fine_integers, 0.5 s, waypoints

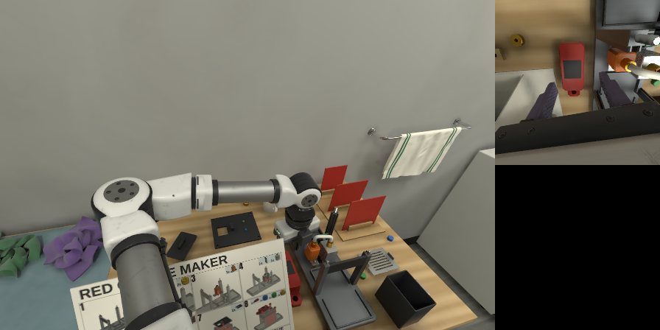R 599 -235 124, 0 -1 -100, 19 -98 1, 68. Base. Camera 256 -21 681, 80 -19 -57, -23 -97 0
59851,-23510,12359,31210,2933,68,6841,0,0,0

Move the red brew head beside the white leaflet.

59710,-22400,6875,31412,-532,4,6843,-1,1,0
